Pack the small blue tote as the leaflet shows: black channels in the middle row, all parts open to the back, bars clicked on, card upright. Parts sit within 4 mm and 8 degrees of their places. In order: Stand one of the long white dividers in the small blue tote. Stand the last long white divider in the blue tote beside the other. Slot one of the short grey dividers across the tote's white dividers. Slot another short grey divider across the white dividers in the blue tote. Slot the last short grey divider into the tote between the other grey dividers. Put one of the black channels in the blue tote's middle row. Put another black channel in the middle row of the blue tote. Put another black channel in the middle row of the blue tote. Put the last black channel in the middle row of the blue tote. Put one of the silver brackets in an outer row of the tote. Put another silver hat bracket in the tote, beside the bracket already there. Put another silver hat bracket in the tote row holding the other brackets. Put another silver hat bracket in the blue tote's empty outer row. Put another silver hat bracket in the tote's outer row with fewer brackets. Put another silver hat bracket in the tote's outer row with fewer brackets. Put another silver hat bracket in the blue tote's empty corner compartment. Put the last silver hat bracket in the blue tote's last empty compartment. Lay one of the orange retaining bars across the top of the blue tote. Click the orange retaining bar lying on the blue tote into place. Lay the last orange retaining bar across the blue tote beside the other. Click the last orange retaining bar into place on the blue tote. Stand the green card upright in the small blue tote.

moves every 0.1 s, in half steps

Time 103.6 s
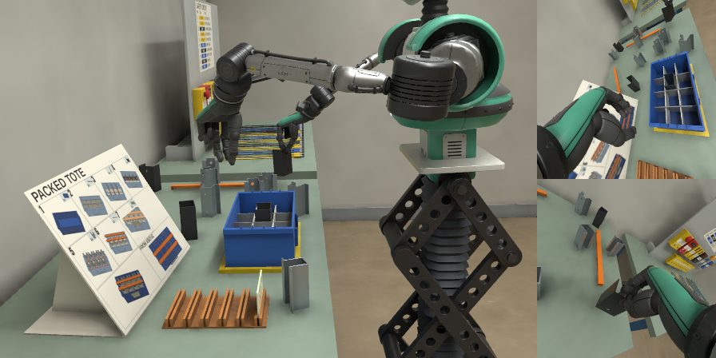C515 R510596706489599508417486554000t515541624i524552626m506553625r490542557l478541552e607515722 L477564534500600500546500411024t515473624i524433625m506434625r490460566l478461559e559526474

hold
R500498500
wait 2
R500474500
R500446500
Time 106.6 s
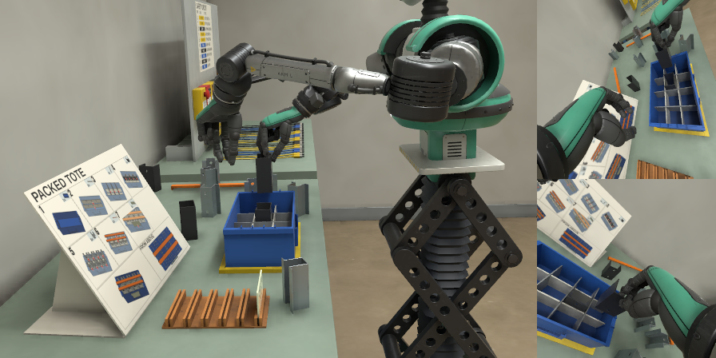C515 R499578598481598502402481506000t515541624i524552626m506552625r490543556l478542551e539551680 L477564534500600500546500411024t515473624i524433625m506434625r490460566l478461559e559526474

hold
hold
hold
hold
hold
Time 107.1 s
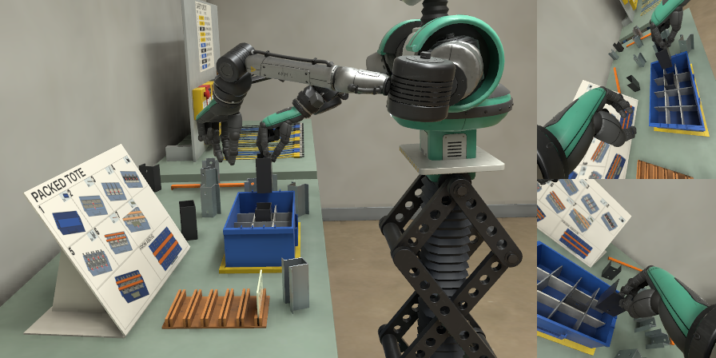C515 R498578598481598502402481506000t515541624i524552626m506552625r490543556l478542551e539551680 L477564534500600500546500411024t515473624i524433625m506434625r490460566l478461559e559526474

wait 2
R501518503
R499540502500502500500
R500560500
R501566498
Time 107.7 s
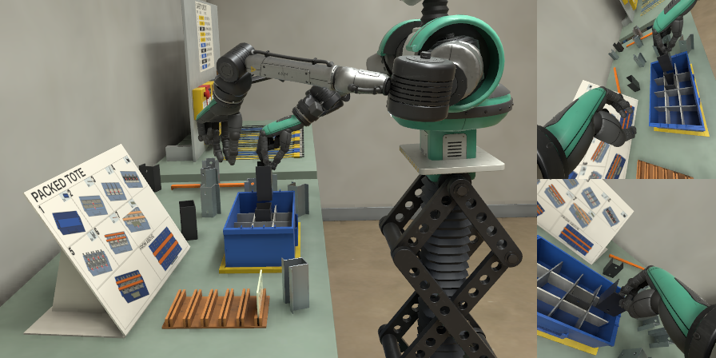C515 R498585598481598502402481507000t515541624i524552626m506552625r490543556l478542551e540554680 L477564534500600500546500411024t515473624i524433625m506434625r490460566l478461559e559526474

R502572501e517520504
R502570501e514518505
R502564501e513516502
R503556499
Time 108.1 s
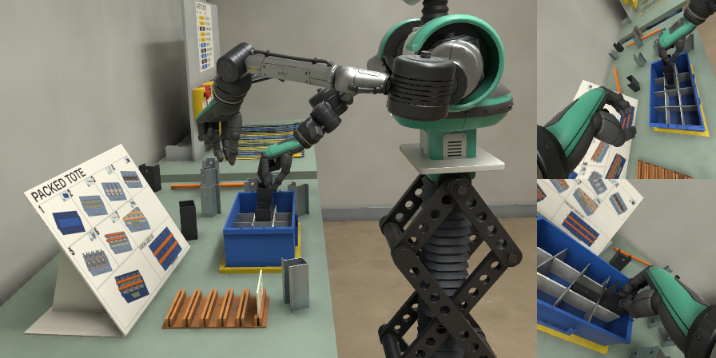C515 R498599598481598502402481507000t515541624i524552626m506552625r490543556l478542551e543558681 L477564534500600500546500411024t515473624i524433625m506434625r490460566l478461559e559526474

R500540500
R500528500
R502514501
hold
